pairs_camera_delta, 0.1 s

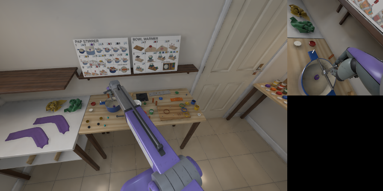R -310 -3 1047, -3 70 71, -61 -58 54, 0, tips 15 41 122, 16 61 122, 7 32 71, -8 28 65, -17 31 56. Base. Camera 892, 0 -73 -69

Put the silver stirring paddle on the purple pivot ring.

position x=-1 y=+14 z=+12 rotation rx=-0.5 ry=+2.0 rz=+0.5 grip=+1 thumb thumb_x=+1 thumb_y=+8 thumb_z=-3 index index_x=+1 index_y=-7 index_z=-1 middle middle_x=+0 middle_y=+0 middle_z=+0 ring ring_x=+0 ring_y=+0 ring_z=-2 little little_x=+0 little_y=+0 little_z=+1 | base forward=+0 left=+0 turn_left=+0.0
